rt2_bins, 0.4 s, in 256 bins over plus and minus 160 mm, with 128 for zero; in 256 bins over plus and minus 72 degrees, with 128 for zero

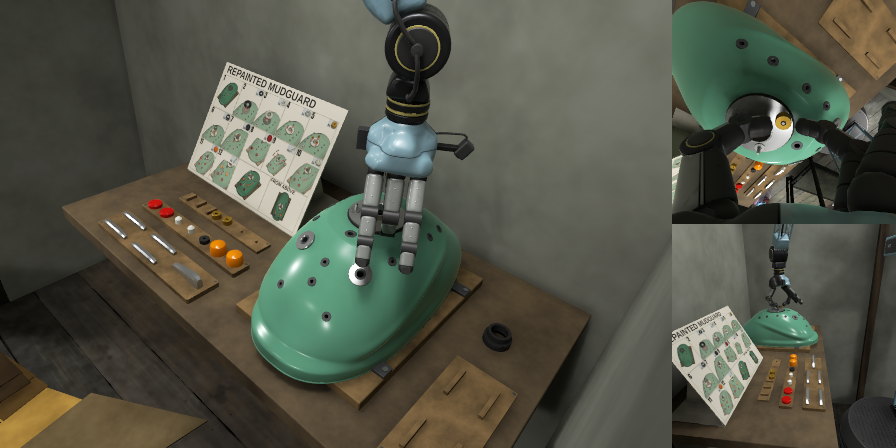R 688 -163 210, 0 0 -100, -84 -54 0, 28, tips 0 -27 158, 30 124 158, 0 25 161, -30 124 157. Base. Camera 148 -490 626, 64 52 -57, 66 -74 7

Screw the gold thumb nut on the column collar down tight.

0 128 127 128 128 128 204 208 128 128 128 128 128 128 128 128 128 128 128 128 128 128 128
